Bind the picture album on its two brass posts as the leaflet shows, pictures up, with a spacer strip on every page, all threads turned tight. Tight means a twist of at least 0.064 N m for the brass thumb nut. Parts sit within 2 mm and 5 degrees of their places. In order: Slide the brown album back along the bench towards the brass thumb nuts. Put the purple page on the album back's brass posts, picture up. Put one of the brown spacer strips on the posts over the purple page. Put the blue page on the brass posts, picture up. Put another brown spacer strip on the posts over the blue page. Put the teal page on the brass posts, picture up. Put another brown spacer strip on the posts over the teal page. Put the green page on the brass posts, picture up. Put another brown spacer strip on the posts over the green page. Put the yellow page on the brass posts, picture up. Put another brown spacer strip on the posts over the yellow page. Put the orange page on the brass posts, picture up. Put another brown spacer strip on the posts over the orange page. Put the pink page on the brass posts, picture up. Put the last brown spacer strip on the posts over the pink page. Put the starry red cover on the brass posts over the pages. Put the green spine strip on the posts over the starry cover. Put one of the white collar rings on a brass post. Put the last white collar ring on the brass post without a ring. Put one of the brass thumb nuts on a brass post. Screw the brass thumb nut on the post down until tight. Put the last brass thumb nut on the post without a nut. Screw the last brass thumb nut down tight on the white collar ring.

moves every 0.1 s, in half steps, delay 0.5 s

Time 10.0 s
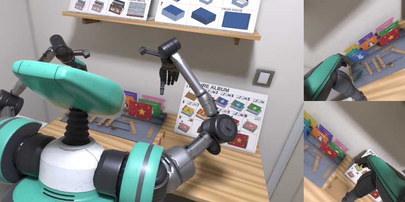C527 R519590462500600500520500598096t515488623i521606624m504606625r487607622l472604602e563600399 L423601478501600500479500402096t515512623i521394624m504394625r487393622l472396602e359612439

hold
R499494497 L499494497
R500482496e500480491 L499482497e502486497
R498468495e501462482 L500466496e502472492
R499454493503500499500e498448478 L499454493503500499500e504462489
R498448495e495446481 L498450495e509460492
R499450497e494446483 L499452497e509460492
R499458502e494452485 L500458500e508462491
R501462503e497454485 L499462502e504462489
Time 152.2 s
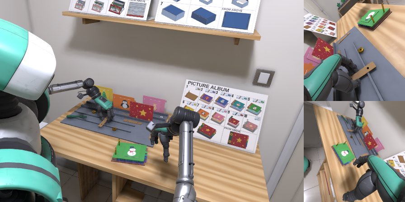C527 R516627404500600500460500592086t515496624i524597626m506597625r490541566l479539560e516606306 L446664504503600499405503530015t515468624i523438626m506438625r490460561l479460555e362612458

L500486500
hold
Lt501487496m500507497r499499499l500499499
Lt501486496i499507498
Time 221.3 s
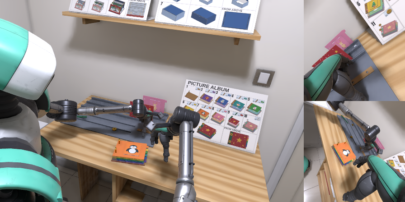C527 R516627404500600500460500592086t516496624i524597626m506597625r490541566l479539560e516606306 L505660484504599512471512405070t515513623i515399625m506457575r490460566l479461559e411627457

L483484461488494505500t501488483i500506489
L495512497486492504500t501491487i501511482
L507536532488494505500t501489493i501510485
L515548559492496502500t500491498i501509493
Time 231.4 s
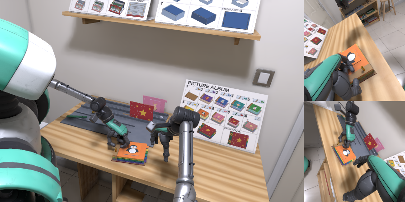C527 R516627404500600500460500592086t516496624i524597626m506597625r490541566l479539560e516606306 L471662441497599484401500514013t518473607i518435608m506455564r490458557l478459552e370590468

Lm500500501r500500504
Lr500500505l500500502
Lr500500505
L500500500r500500505
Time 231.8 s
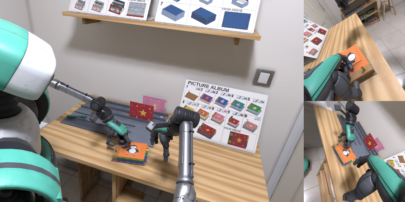C527 R516627404500600500460500592086t515496624i524597626m506597625r490541566l479539560e516606306 L472662441498599484401500514020t517478606i517429608m506457573r490459563l478460556e370589468

L500494500l501501501
L500484500
L500472500
L501468498r500500499
L501474498r500500498
L500484500r500500498
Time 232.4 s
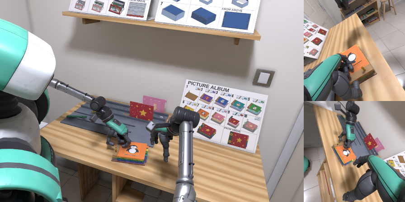C527 R516627404500600500460500592086t515496624i524597626m506597625r490541566l479539560e516606306 L472661441498599484401500514020t517478606i517429608m506457574r490460567l478460559e370589468

L499492502r500500498
Lr500500498
hold
hold
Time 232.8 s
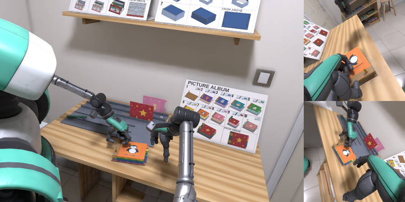C527 R516627404500600500460500592086t516496624i524597626m506597625r490541566l479539560e516606306 L472657441497599484401500514020t517478606i517429608m506457574r490460569l479461560e370585469

Lt500501502i500498502m500500501
Lt500505508i500492510m499499511
Lt501517516i501479516m499490532
Lt501527515i503472513m499461546
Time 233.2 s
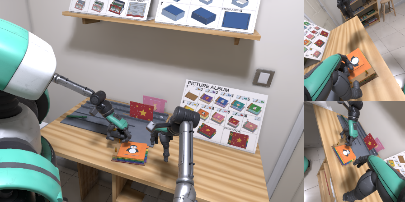C527 R516627404500600500460500592086t516496624i524597626m506597625r490541566l479539560e516606306 L472655441497599484401500514020t517478606i517429608m506457574r490460566l479461560e370583469

Lt501527507i506477505m501441536
Lt498516501i504492500m501450516
Lt497506499i504497499m501474501
Lt497502500
Lt499501499
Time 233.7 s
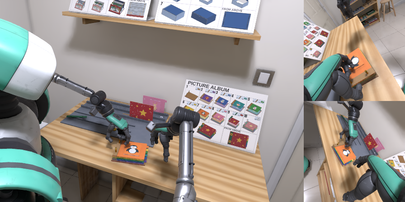C527 R516627404500600500460500592086t516496624i524597626m506597625r490541566l479539560e516606306 L472655441497599484401499514043t518490620i517411623m505452599r490460566l479461560e370583469

L503494506498496499500t500494501i500508501m500506500
L511486520499492497500t500488501i500514501m500511500
L523472541499482497500t500486501i500514500m500512500
L535456564498470496500i500512500m500512500
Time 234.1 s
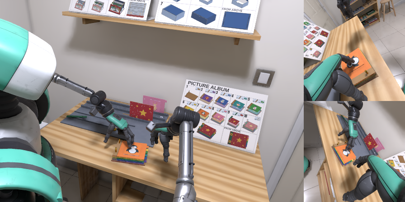C527 R516627404500600500460500592086t516496624i524597626m506597625r490541566l479539560e516606306 L472655441497599484401500514096t516511623i523396625m506395626r490460566l479461560e370583469

L548450582497458494500i500512500m500512500
L554454591498450492500i500513500m500512500
L558462593496446491500t499498498i500512500m500512500
L562466593496442491500t500492500i500512500m500512500
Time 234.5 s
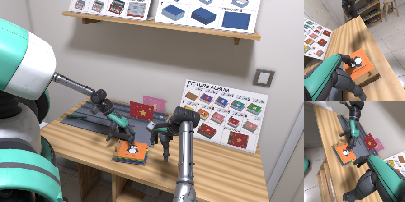C527 R516627404500600500460500592086t516496624i524597626m506597625r490541566l479539560e516606306 L473653444499599483401501510084t515504624i524407625m506403625r490460566l479461560e370582469

L564468594498440492500t500487500i500510500m500512500
L564468594498440492500t500488500i500505500m500510500
L565468592498440492500t500489500i500503500m500505500
L565468592499440490500t500489500m500503500
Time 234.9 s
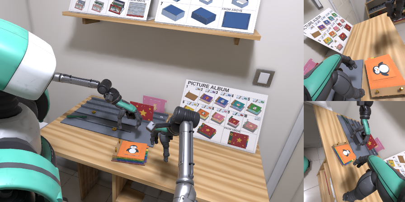C527 R516627404500600500460500592086t516496624i524597626m506597625r490541566l479539560e516606306 L484643462509598482403505478060t515496624i524423625m506418625r490460566l479461560e371589469

L563470591499442490500t500499500i500502500
L562476593499444493500t500495499i500504499m500505499r500500499l500499499
L559484598501454494500t500496500i501500500m500501500r500499500l500499500
L552496603500466496500t500494499i500501499m500501499
